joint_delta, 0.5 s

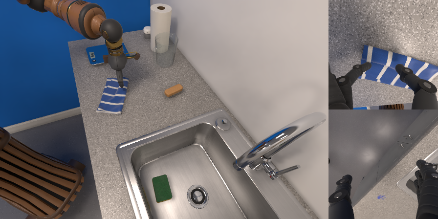R joints 53 0 62 0 -115 -90, 699 -237 1136, 0 0 -100, 0 100 0, 126, tips 0 -75 145, 23 74 147, 0 74 147, -23 74 147. L joints -10 54 103 -128 88 -48, 404 491 961, 0 1 -100, 53 -85 -1, 49, tips 0 35 145, 23 -103 129, 0 -32 147, -23 -101 131. Torso joints 928. Camera 766 8 1507, -16 58 -80, 93 35 6

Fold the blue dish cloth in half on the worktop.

R501500499500500500500 L474542489542474919471t500483497i500504504m500524494r500500499
